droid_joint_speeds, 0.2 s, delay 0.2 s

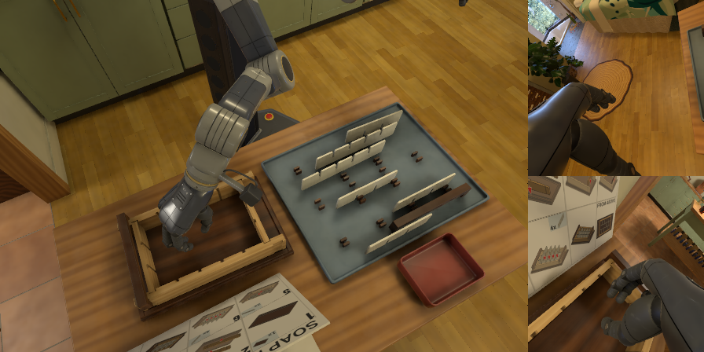R joints 24 43 42 81 -51 -80 33, 335 -655 141, 1 -4 -100, -26 -96 3, 27, tips 15 26 124, 24 68 126, 6 68 125, -10 40 66, -22 39 60. L joints -12 41 -4 110 -8 -115 10, 493 113 266, 0 0 -100, -100 0 0, 96, tips 15 12 123, 21 -106 124, 4 -106 125, -13 -107 122, -28 -104 102. Torso joints 671. Base. Camera 603 -761 759, -32 40 -86, 83 55 -5

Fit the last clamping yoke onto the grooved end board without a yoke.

[-0.46, -0.19, -0.14, 0.24, 0.18, -0.11, -0.07, 0.72, 0.000, 0.000, 0.000, 0.000, 0.000, 0.000, 0.000, 0.000, 0.000, 0.000, 0.000, 0.000, 0.000, 0.000, 0.000, 0.00, 0.00, 0.00, 0.00, 0.00, 0.00, 0.00, 0.00, 0.000, 0.000, 0.000, 0.000, 0.000, 0.000, 0.000, 0.000, 0.000, 0.000, 0.000, 0.000, 0.000, 0.000, 0.000, 0.000, 0.000, 0.000, 0.00]
